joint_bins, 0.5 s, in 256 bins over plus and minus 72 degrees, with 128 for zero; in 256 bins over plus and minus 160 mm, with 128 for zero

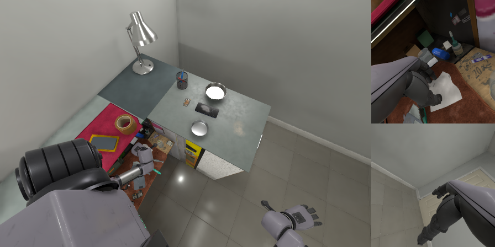R joints 0 15 100 150 50 -154, 534 -364 217, 26 -48 -84, 89 -21 40, 96, tips 15 -12 123, 26 105 124, 5 106 125, -16 106 122, -40 102 103. L joints -34 8 89 -32 -70 123, 121 430 34, 0 2 -100, 24 -97 -2, 38, tips 15 -21 124, 23 -74 125, 5 -74 125, -11 -40 66, -27 -38 59. Torso joints 575. Base. Camera 199 48 967, 28 34 -90, 78 -63 0

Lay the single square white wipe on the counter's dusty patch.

128 128 128 128 128 128 255 128 128 128 128 128 128 128 128 128 128 128 128 128 128 128 131 127 121 127 132 130 75 128 124 128 128 132 128 128 131 128 128 128 128 128 128 128 128 128 128 128
